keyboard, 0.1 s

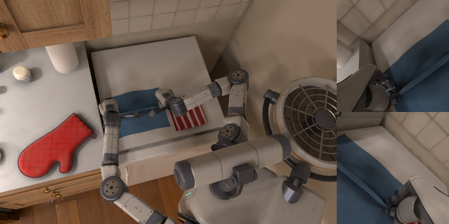R 128 1237 527, -1 100 0, -38 0 92, 0, tips 15 38 125, 22 50 125, 4 50 125, -13 47 122, -28 49 109. L -80 1236 468, -1 100 -1, 23 0 -97, 0, tips 15 -38 125, 21 -51 126, 4 -49 126, -12 -47 122, -28 -49 109. Camera 1252, 13 92 37, 99 -14 0

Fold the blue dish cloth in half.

R> r6 w2 L> r6 w1
